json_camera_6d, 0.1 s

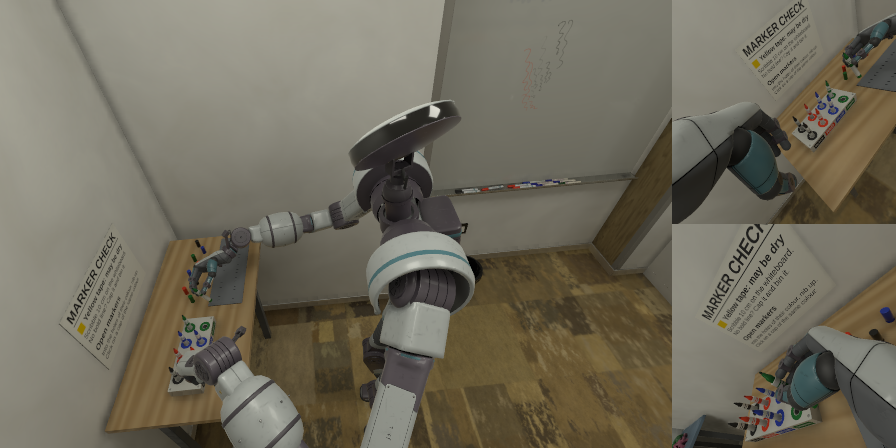R -509 249 1368, -2 83 -55, -95 15 26, 10, tips 21 47 153, 34 77 154, 9 78 154. L -367 441 1030, 5 72 69, 96 16 -24, 40, tips 21 -28 153, 34 -88 154, 9 -88 154. Base. Camera 2056, -5 -72 -69
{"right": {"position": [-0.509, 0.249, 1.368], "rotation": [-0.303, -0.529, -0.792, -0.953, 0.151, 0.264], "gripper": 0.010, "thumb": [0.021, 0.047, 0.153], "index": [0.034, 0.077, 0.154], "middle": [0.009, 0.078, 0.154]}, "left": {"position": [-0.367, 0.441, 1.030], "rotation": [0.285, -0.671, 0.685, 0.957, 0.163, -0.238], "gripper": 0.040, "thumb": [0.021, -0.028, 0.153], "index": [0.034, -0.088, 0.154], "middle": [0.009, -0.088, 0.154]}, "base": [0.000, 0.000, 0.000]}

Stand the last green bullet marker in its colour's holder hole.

{"right": {"position": [-0.509, 0.283, 1.339], "rotation": [-0.177, -0.633, -0.754, -0.984, 0.104, 0.143], "gripper": 0.000, "thumb": [0.022, 0.056, 0.151], "index": [0.033, 0.073, 0.153], "middle": [0.009, 0.073, 0.152]}, "left": {"position": [-0.367, 0.442, 1.030], "rotation": [0.285, -0.671, 0.684, 0.957, 0.164, -0.238], "gripper": 0.040, "thumb": [0.021, -0.028, 0.153], "index": [0.034, -0.088, 0.155], "middle": [0.009, -0.087, 0.154]}, "base": [0.000, 0.000, 0.000]}
